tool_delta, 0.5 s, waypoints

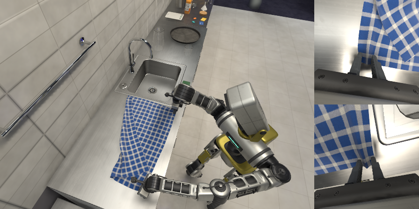R 174 1082 811, 0 100 0, 32 0 95, 23. L -47 1080 269, -31 94 16, 44 0 90, 24. Camera 1096, 3 78 63, 100 -3 0

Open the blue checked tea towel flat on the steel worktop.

R500500502500499500488 L500499502500499500487
